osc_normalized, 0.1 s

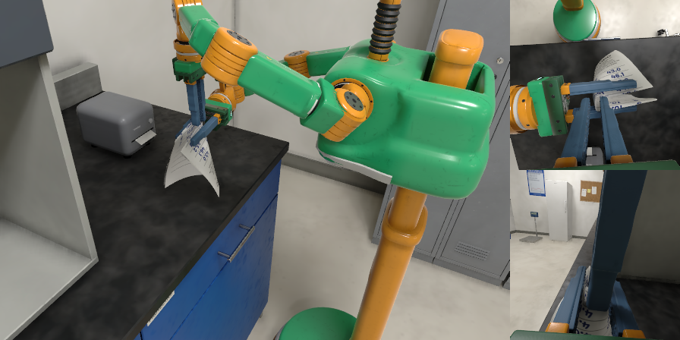R 384 206 164, -4 99 -10, 100 4 -1, 26. L 388 155 189, -6 -1 -100, -4 100 -1, 14. Camera -62 835 610, 34 -75 -57, -90 -44 4

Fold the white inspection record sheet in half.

[0.001, 0.001, 0.002, 0.000, 0.000, 0.000, 0.35, 0.001, -0.001, 0.023, 0.000, 0.000, 0.000, 0.66]
